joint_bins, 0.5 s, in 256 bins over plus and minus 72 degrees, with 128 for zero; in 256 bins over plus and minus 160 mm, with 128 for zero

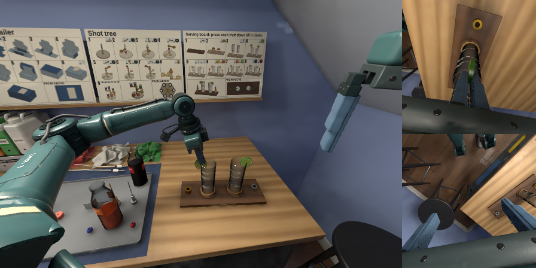R joints 120 29 -71 100 -55 115 -97, 337 -101 406, 0 0 -100, 0 100 0, 110. L joints 88 54 -79 101 95 -85 -14, 489 220 178, 12 -23 -96, 88 48 0, 6. Torso joints 434. Base. Head 26 29. Camera 111 39 509, 79 38 -48, 43 -90 0

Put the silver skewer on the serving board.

128 128 128 128 128 128 128 255 128 128 128 128 128 128 128 50 128 128 128 128 128 128
